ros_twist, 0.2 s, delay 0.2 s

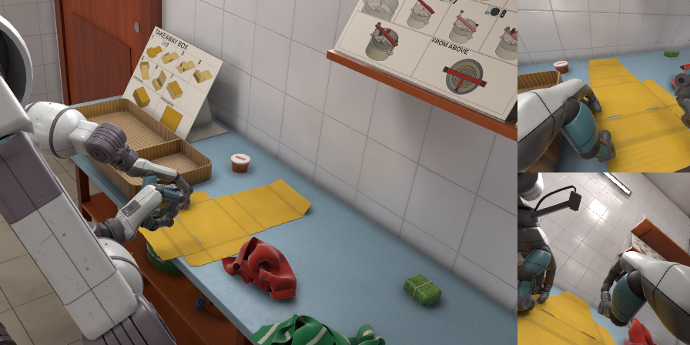R 487 -126 94, 88 -3 -48, 48 -1 88, 0, tips 24 50 133, 29 64 135, 8 54 91. L 533 -11 2, -3 -51 -86, -100 7 -1, 28, tips 25 -25 133, 25 -92 135, 8 -54 93. Base. Camera -148 -1115 893, 58 65 -50, 77 -63 8

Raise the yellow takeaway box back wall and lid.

right_twist: {linear: {x: 0.071, y: -0.005, z: 0.014}, angular: {x: 0.03, y: 0.20, z: -0.06}}
right_gripper: {position: 0.000}
right_thumb: {thumb_x: -0.002, thumb_y: -0.042, thumb_z: 0.010}
right_index: {index_x: -0.008, index_y: 0.048, index_z: 0.010}
right_middle: {middle_x: 0.000, middle_y: 0.000, middle_z: 0.005}
left_twist: {linear: {x: 0.000, y: 0.000, z: 0.000}, angular: {x: 0.00, y: 0.00, z: 0.00}}
left_gripper: {position: 0.032}
left_thumb: {thumb_x: 0.000, thumb_y: 0.000, thumb_z: 0.000}
left_index: {index_x: 0.000, index_y: 0.000, index_z: 0.000}
left_middle: {middle_x: 0.000, middle_y: 0.000, middle_z: 0.000}
cmd_vel: {linear: {x: 0.000, y: 0.000}, angular: {z: 0.00}}
